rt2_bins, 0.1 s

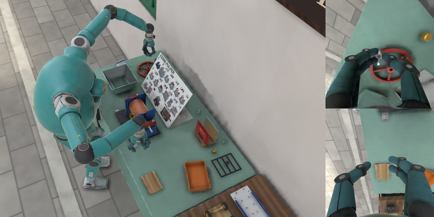R 397 -341 173, 0 0 -100, 91 42 0, 40, tips 0 -29 145, 12 28 147, -12 28 146. L 458 553 77, 0 1 -100, 84 -55 0, 7, tips 0 13 145, 12 -10 147, -12 -12 146. Base. Camera 439 -1211 1581, 5 63 -77, 100 -4 4

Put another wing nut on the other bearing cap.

0 128 128 128 128 128 128 174 128 128 128 128 128 128 128 128 128 124 108 135 129 127 105 255 128 128 128 128 128 128 128 128 128 128 128 128
